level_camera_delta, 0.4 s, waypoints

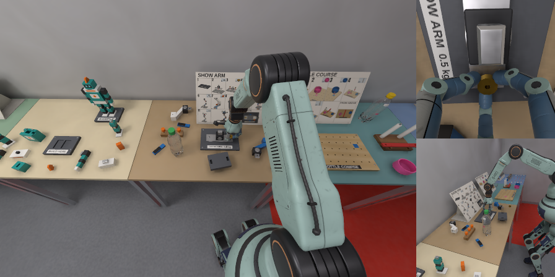R 126 745 539, -2 100 3, 53 -2 85, 19, tips 0 -16 146, 16 10 146, -15 9 146. Base. Camera 780, 0 82 58, 100 0 0

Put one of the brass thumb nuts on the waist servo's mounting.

R500500500500500500503t500498500i502502500m498501500 B500500500
